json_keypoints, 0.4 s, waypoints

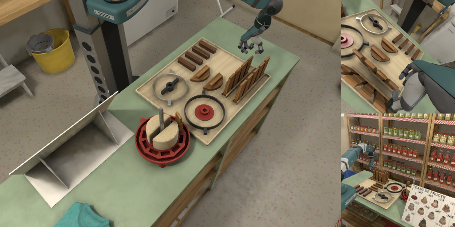R 722 75 158, 44 -17 -88, -87 18 -46, 22, tips 17 21 106, 17 73 108, 6 44 74. Base. Camera 825 -882 992, -27 49 -83, 88 48 0
{"arm": {"points": [669.5, 95.4, 263.9, 740.5, 71.8, 167.7, 703.8, 79.2, 148.1], "thumb": [16.6, 21.1, 106.3], "index": [16.7, 72.8, 107.7], "middle": [6.1, 43.9, 74.0]}, "base": [0.0, 0.0, 0.000]}

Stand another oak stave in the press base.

{"arm": {"points": [667.1, 92.5, 221.6, 738.3, 68.6, 125.7, 702.2, 76.2, 106.1], "thumb": [16.2, 20.8, 106.3], "index": [16.1, 72.9, 107.6], "middle": [6.1, 43.3, 73.5]}, "base": [0.2, 0.0, 0.000]}
